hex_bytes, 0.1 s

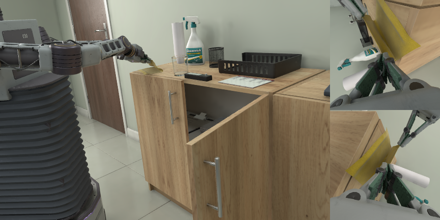R -129 221 1569, 41 46 79, 25 -89 39, 2. L -156 231 1727, 88 38 -27, -37 92 8, 2. Camera 1091, -3 31 95, 99 11 0

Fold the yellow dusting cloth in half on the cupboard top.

8427A67E27E27F47E8FFF8288597D585C7EB815FFF
